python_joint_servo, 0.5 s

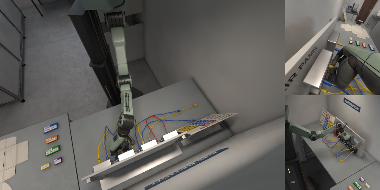R joints 78 41 71 -24 -88 82, 175 -743 1048, 28 -27 -92, -90 -41 -15, 0, tips 21 44 127, 25 72 132, 8 54 76, -13 52 67. Torso joints 739. Base. Camera 320 -830 1968, -5 48 -87, 100 7 -1
arm.servo_j([1.354, 0.724, 1.242, -0.421, -1.533, 1.435])
arm.gripper.move(0.000)
arm.move_thumb(0.021, 0.044, 0.127)
arm.move_index(0.025, 0.072, 0.132)
arm.move_middle(0.008, 0.054, 0.076)
arm.move_ring(-0.013, 0.052, 0.067)
torso.move(0.739)
base.move(0.000, 0.000, 0.000)

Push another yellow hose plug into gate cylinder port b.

arm.servo_j([1.354, 0.722, 1.249, -0.421, -1.538, 1.432])
arm.gripper.move(0.005)
arm.move_thumb(0.021, 0.041, 0.127)
arm.move_index(0.025, 0.074, 0.131)
arm.move_middle(0.008, 0.054, 0.077)
arm.move_ring(-0.013, 0.051, 0.068)
